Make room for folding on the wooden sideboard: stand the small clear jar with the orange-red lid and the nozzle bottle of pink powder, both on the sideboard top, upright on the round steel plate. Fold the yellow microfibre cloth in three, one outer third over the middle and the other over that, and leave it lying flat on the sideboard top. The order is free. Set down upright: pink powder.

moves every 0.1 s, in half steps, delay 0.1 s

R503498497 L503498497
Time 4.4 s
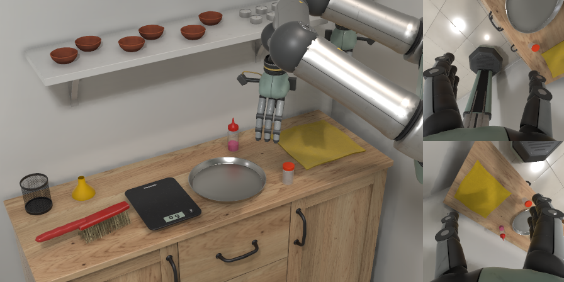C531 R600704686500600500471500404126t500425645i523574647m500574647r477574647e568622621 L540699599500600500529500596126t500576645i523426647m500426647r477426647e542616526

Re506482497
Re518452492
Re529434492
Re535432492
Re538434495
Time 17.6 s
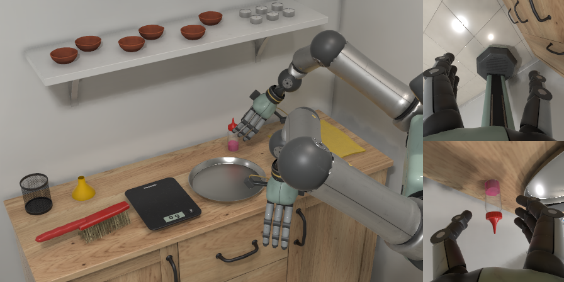C531 R524761700437577510484500401076t500451645i523545646m500545646r477545647e579664632 L543749556500600500529500596126t500576645i523426647m500426647r477426647e544656483

R477526501t500507500i500488500m500488500r500488500
R487514499t500508500i500488500m500488500r500488500
Rt500509500i500488500m500488500r500488500
Rt500510500i500495500m500495500r500495500
R501496499t500511500i500495500m500495500r500495500
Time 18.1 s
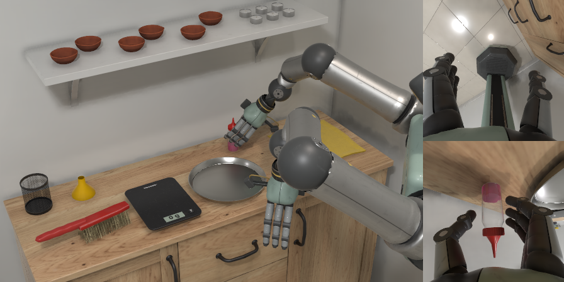C531 R518768701437577510484500401050t500460645i523528647m500528647r477528647e575671633 L543749555500600500529500596126t500576645i523426647m500426647r477426647e544656483

Rt500512500i500498500
Rt500502500i500498500
Rt500509498i500493499m500493499r500493499
Rt500514495i500490497m500489497r500490497
Ri500491498
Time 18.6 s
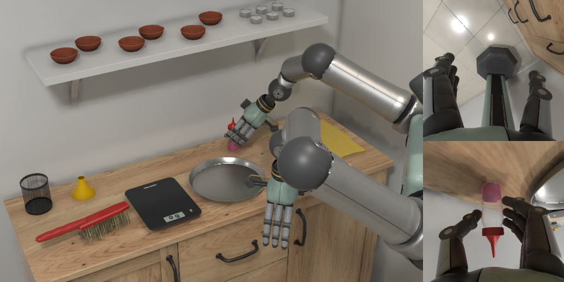C531 R518768701437577510484500401036t500470645i523522646m500524647r477522646e575671632 L543749555500600500529500596126t500576645i523426647m500426647r477426647e544656483

R501486499t500512497i500494499m500488497r500494499
R501464499500496500500t500509498i500496500r500497500
R498444487500488500500t500508498m500488497r500498500
R493432469500484500500t500507498i500498499m500491498r500499500
R487442444500482500500t500506498m500492498r500501500
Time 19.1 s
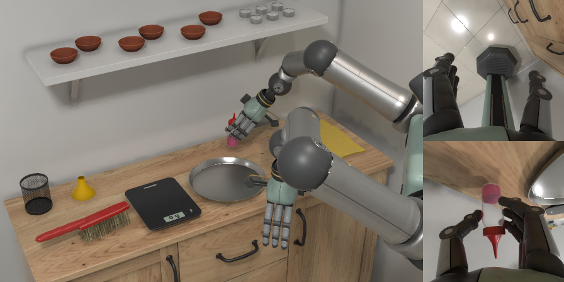C531 R518762700436577508488500401034t500472644i523517646m500523647r477516645e576668632 L543749556500600500529500596126t500576645i523426647m500426647r477426647e544656483

R480470421500482500500t500505499i500499499
R476492409500482500500t500504499
R471498405500484500500i500500501
R473498406500484500500t500505499
R474498407500484500500i500499500m500491498
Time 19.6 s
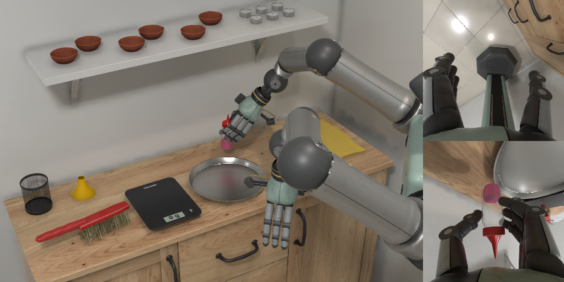C531 R511754680436577498504500400035t500471644i523517646m500523647r477517645e575663619 L543749555500600500529500596126t500576645i523426647m500426647r477426647e544656483

R473504409500482500500
R474516413500484500500
R481534433500488500500
R492552462e486526495
R500552486
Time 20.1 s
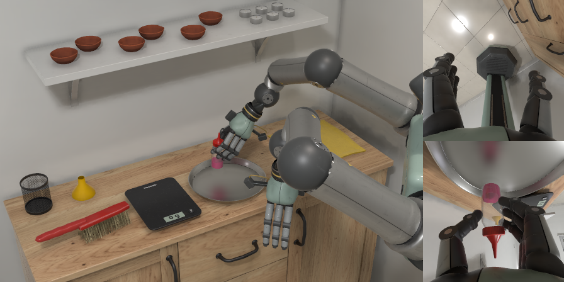C531 R504759656437577489518501402034t500471644i523517646m500523647r477517645e572665605 L543749555500600500529500596126t500576645i523426647m500426647r477426647e544656483

R503534497t500505499m500492498
R503518497
hold
hold
hold
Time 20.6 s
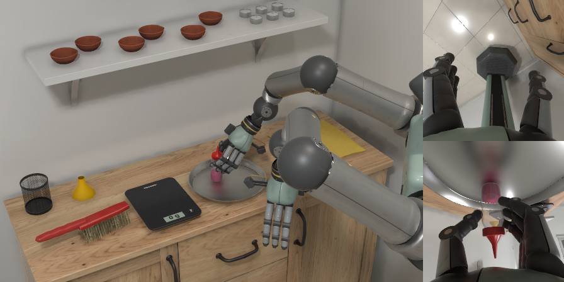C531 R504767655437577488519500402034t500471644i523517646m500523647r477517645e570669606 L543748555500600500529500596126t500576645i523426647m500426647r477426647e544656483

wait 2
Rt500504499m500494498
Rt500501500m500498500
Rt500499500i500501500m500501500
Rr500501500
Rt500499500i500502500m500501500r500502500
Rt500499500i500502500m500501500r500502500
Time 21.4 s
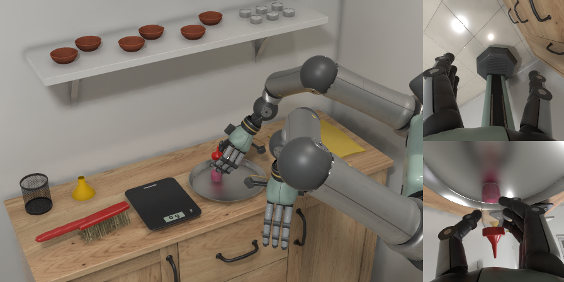C531 R504767655437577488519500402037t500469645i523518646m500524647r477517645e570669606 L543749555500600500529500596126t500576645i523426647m500426647r477426647e544656483

Rt500497500i500504500m500503500r500504500
Rt500493500i500509501m500508500r500510501
Rt500490500i500515500m500511499r500516501
Rt500492500i500514500r500514501
Rt500496500
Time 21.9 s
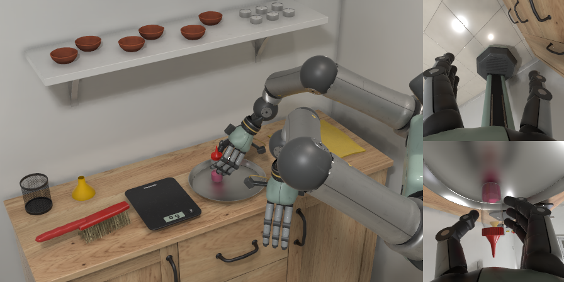C531 R504767655437577488519500402053t500463645i523529646m500533647r477529646e570669606 L543749555500600500529500596126t500576645i523426647m500426647r477426647e544656483

Rt500499500
Rt500501500r500502500
Rt500502500
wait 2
R510474501t500497500i500505500m500504500r500505500
R520446502t500493500i500508500m500508500r500508500
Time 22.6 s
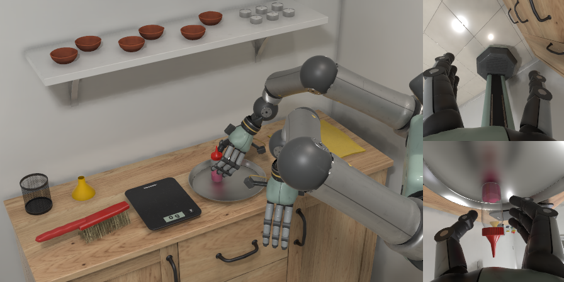C531 R504767655437577488519500402057t500462645i523536646m500536646r477536646e570669606 L543749555500600500529500596126t500576645i523426647m500426647r477426647e544656483

R526420502t500490500i500511500m500510500r500511500
R533408503t500488500i500512500m500511500r500512500
R548408504501498499500t500487500i500512500m500512500r500512500
R564424505t500487500i500512500m500512500r500512500e544440500
R582460503500494494500t500486500i500511500m500512500r500511500e547442514
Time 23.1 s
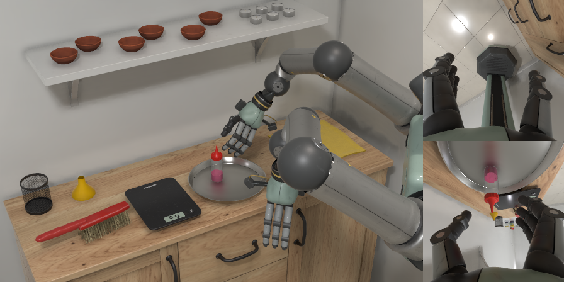C531 R514745656437577489519501402086t500448645i523552646m500551647r477552647e577657602 L543749555500600500529500596126t500576645i523426647m500426647r477426647e544656483

R599496500501490490500t500488500i500510500m500510500r500510500e545450525
R605520499502490489500i500506500e530468523
R603526498502490489500e516484518
R605530497502490489500t500499500e519482523
R605530497502490489500e526476530
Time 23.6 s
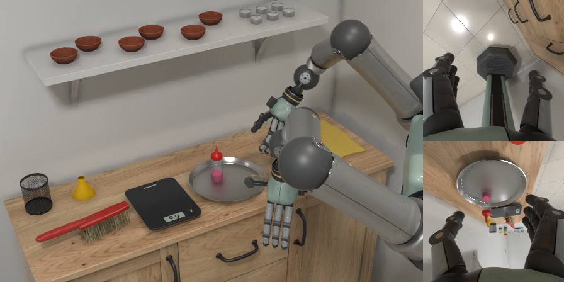C531 R540746656445582486527501404110t500435645i523562647m500563647r477563647e588645606 L543749555500600500529500596126t500576645i523426647m500426647r477426647e544656483

R607530494502490489500e519484526
R604530491502490489500e508496521
R582524492501490490500e502502518
R559518495501494493500
R534510499
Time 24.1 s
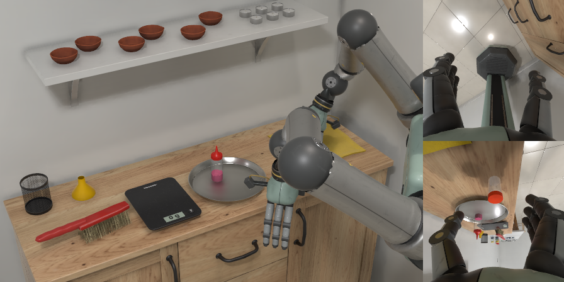C531 R566754654453587483535500407110t500435645i523563647m500563647r477563647e592641612 L543749555500600500529500596126t500576645i523426647m500426647r477426647e544656483

hold
hold
hold
R489520498t500504500i500496500m500497500r500497500
R474544495500498500500t500508500i500493500m500494500r500494500
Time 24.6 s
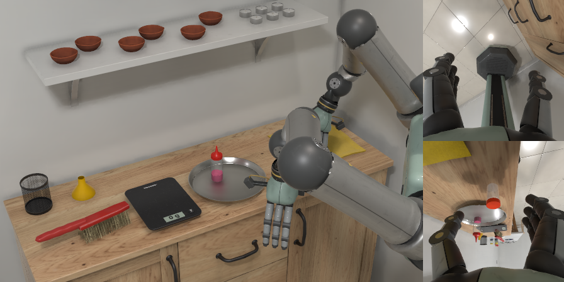C531 R568755654454587483536500407110t500435645i523562647m500563647r477563647e592642613 L543749555500600500529500596126t500576645i523426647m500426647r477426647e544656483

R464564491t500511500i500490500m500491500r500491500
R461570489500500500500t500510500i500489500m500489500r500489500
R470554488t500507500i500489500m500489500r500489500
R483534492t500505500i500489500m500489500r500489500
R493514496501500499500t500505500i500488500m500489500r500489500
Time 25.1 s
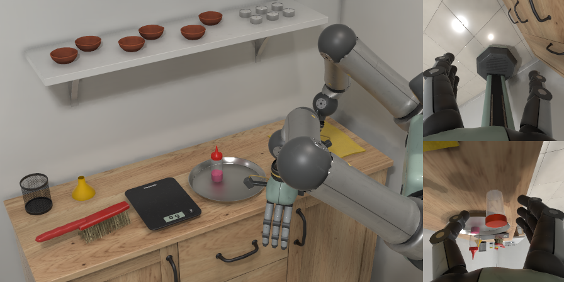C531 R559772652455587482536500407085t500447645i523548646m500549647r477549647e582652617 L543749556500600500529500596126t500576645i523426647m500426647r477426647e544656483

Rt500507500i500488500m500488500r500488500
Rt500508500i500488500m500488500r500488500
Rt500509500i500488500m500488500r500488500
Rt500509500i500488500m500488500r500488500
Rt500509500i500488500m500488500r500488500
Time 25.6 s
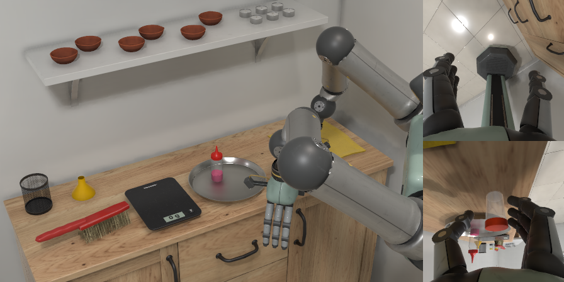C531 R558773651456588482536500407059t500456645i523531647m500532647r477532647e581654617 L543749555500600500529500596126t500576645i523426647m500426647r477426647e544656483

Rt500510500i500495500m500495500r500494500
Rt500512500i500495500m500495500r500495500
Rt500512500m500496500r500496500
Rt500512500
Rt500506498i500496499m500495499r500495499
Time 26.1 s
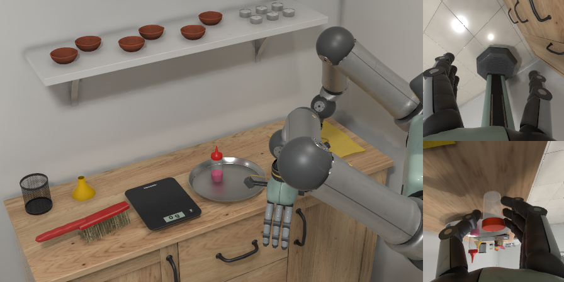C531 R558773651456588482536500407034t500470645i523521647m500522647r477522647e581654617 L543749555500600500529500596126t500576645i523426647m500426647r477426647e544656483

Rt500502500i500499500m500499500r500499500
Rt500503499i500499500m500498499r500498499
Rt500506499i500499500m500496499r500498500
R501496499t500505499m500497499
R503474500500498500500r500499500
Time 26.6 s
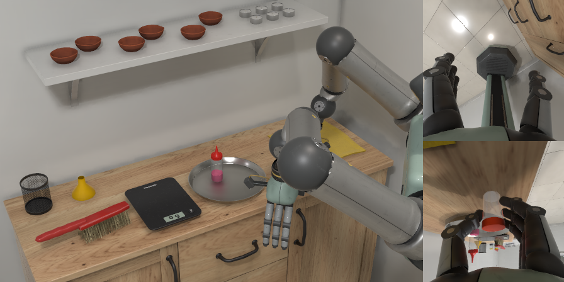C531 R558773651456588482536500407028t500475645i523519646m500521647r477518646e581654617 L543749555500600500529500596126t500576645i523426647m500426647r477426647e544656483

R497448500499496501500m500496499e525468485
R470436500500494503500e523468475
R439440501501492501500e512482470
R411462502500492500500t500502500e495502482
R395490501500492500500e482522499
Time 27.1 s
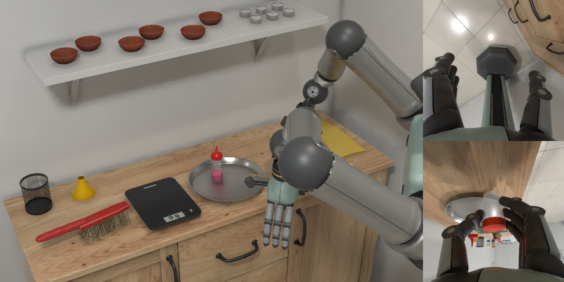C531 R549760652456587480541500409028t500476645i523518646m500521647r477518646e585648611 L543748555500600500529500596126t500576645i523426647m500426647r477426647e544656483

R391504502500492500500e473530511
R400512502500492503500e472534518
R434536501500496503500
R466560501
R487554499
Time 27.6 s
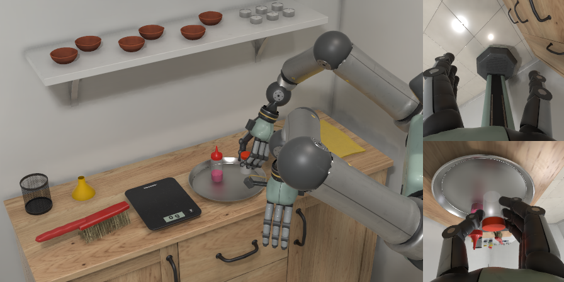C531 R525765652458588477547500412028t500475645i523518646m500521647r477518646e579656614 L543749555500600500529500596126t500576645i523426647m500426647r477426647e544656483

R499534499
R503514497t500503499
hold
hold
hold
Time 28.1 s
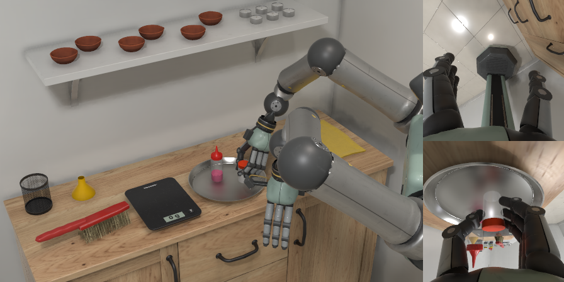C531 R524772652457587477546500411028t500475645i523518646m500521647r477518646e576661616 L543748555500600500529500596126t500576645i523426647m500426647r477426647e544656483

Rt500502500m500497500
Rt500501500m500499500
Rt500499500m500501500
Ri500501500r500501500
Rt500499500i500502500m500501500r500502500
Rt500499500m500501500
Rt500497500i500504500m500503500r500504500
Rt500493500i500509500m500507500r500509500
Rt500491499i500512500m500510499r500513500
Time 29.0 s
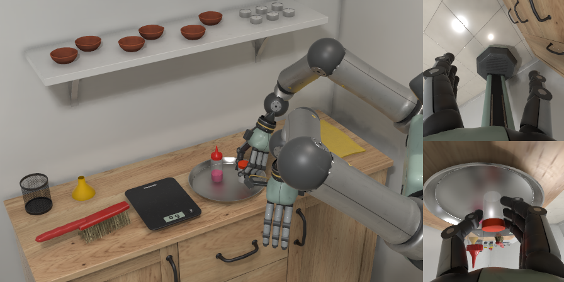C531 R524772652457587477546500411034t500473645i523521646m500524647r477521646e576661615 L543749555500600500529500596126t500576645i523426647m500426647r477426647e544656483

Ri500510500r500511500
Rt500496500m500505500
Ri500503500
hold
hold
R507474504t500497500i500504500m500503500r500504500
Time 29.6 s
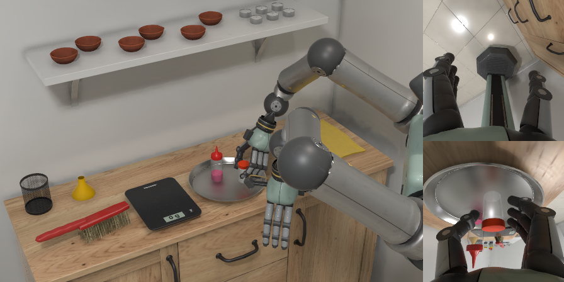C531 R524772652457587477546500411051t500465645i523533646m500533647r477533646e576661615 L543749555500600500529500596126t500576645i523426647m500426647r477426647e544656483

R514444508t500493500i500507500m500507500r500507500
R523416511
R530404512499502499500
R540420524497516492500
R551446542492536482500t500499500e533466506
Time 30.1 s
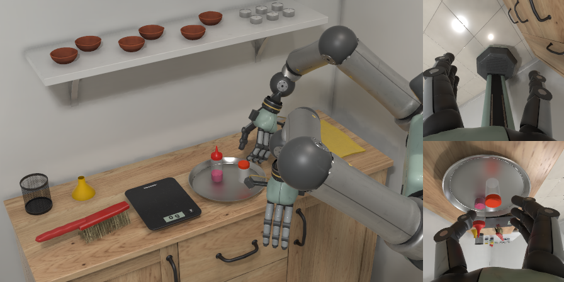C531 R529754655457588478544499410063t500459645i523539646m500540647r477539646e582652613 L543748555500600500529500596126t500576645i523426647m500426647r477426647e544656483

R560486559488556472500e522482521
R565514574485570467500
R565526577485574464500
R566528578486578462500
R566530576492580468500
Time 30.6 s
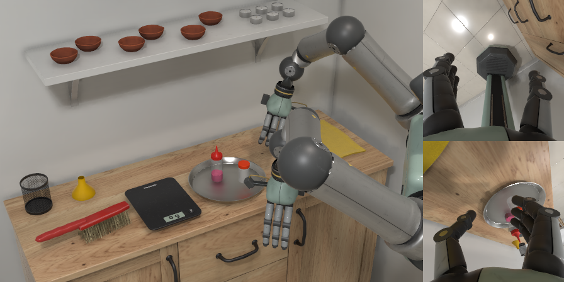C531 R546754673473596487484483403064t500459645i523540646m500540647r477540646e587648619 L543749555500600500529500596126t500576645i523426647m500426647r477426647e544656483

R568532574499582472500
R566532576503582473500
R562530572503580473500
R550524558505566477500
R540516543504548481500
